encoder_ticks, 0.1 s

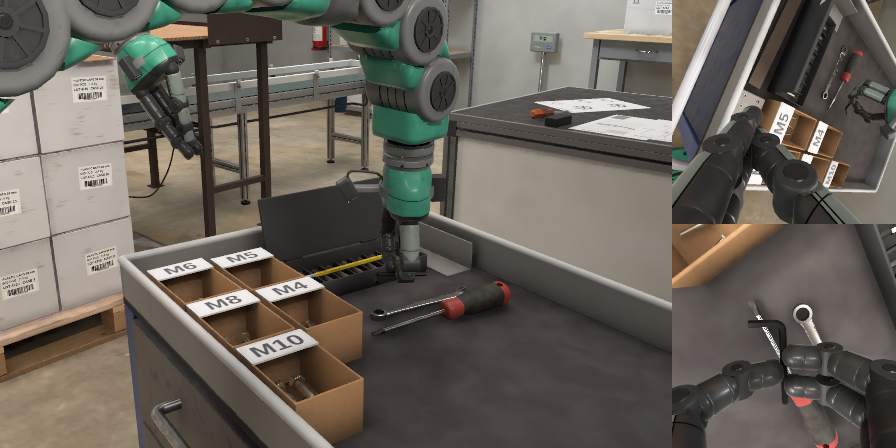R joints -5 20 -3 9 6 27 -51, 772 -70 875, 2 5 -100, 49 87 6, 0, tips 0 -9 129, 12 7 130, -12 7 130. L joints 8 6 14 24 11 17 91, 638 235 1021, 37 -47 -80, 34 -73 59, 0, tips 0 -23 143, 12 -26 158, -12 -24 158. Camera 249 -689 1224, 53 78 -33, 83 -56 0
1989,2274,2010,2156,2119,2354,1472,0,0,-9,129,12,7,130,-12,7,130,2138,2119,2207,2326,2175,2236,3080,0,0,-23,143,12,-26,158,-12,-24,158

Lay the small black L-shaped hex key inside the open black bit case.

1972,2277,1993,2148,2145,2362,1380,0,0,-4,126,12,4,128,-12,4,128,2138,2119,2207,2326,2174,2236,3079,0,0,-37,133,12,-15,157,-12,-12,156
